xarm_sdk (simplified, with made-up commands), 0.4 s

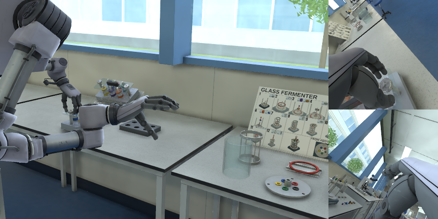R 323 -379 1103, 61 -62 -50, 35 -35 87, 96, tips 15 -12 123, 26 105 124, 5 106 125, -16 106 122, -40 102 103. L 405 499 911, 0 0 -100, -39 92 0, 46, tips 15 -16 124, 23 -77 125, 5 -77 125, -11 -40 66, -27 -37 60. Base. Camera -313 -1174 1425, 60 75 -27, 79 -62 3
right.set_servo_cartesian([323.4, -378.6, 1103.0, 119.9, 0.0, 44.8])
right.set_gripper_position(850)
right.move_thumb(15.0, -12.1, 123.1)
right.move_index(25.9, 105.5, 124.4)
right.move_middle(5.0, 106.3, 125.3)
right.move_ring(-16.1, 106.2, 121.7)
right.move_little(-39.7, 102.1, 103.2)
left.set_servo_cartesian([405.4, 499.3, 911.1, -179.8, 0.0, -156.8])
left.set_gripper_position(403)
left.move_thumb(15.0, -16.4, 124.5)
left.move_index(23.2, -77.0, 125.3)
left.move_middle(5.0, -77.0, 125.3)
left.move_ring(-11.3, -40.2, 66.2)
left.move_little(-27.0, -37.5, 59.7)
base.move(0.0, 0.0, 0.0)

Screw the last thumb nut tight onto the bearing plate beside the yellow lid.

right.set_servo_cartesian([322.9, -378.5, 1102.8, 120.0, 0.1, 44.8])
right.move_thumb(15.0, -11.9, 123.1)
right.move_index(25.9, 105.4, 124.4)
right.move_middle(5.0, 106.2, 125.3)
right.move_ring(-16.1, 106.2, 121.8)
right.move_little(-39.7, 102.0, 103.2)
left.set_servo_cartesian([403.2, 501.0, 910.9, -180.3, 0.0, -118.7])
left.set_gripper_position(404)
left.move_thumb(15.1, -16.9, 124.1)
left.move_index(23.1, -77.1, 126.0)
left.move_middle(5.0, -77.1, 125.4)
left.move_ring(-11.4, -40.2, 66.3)
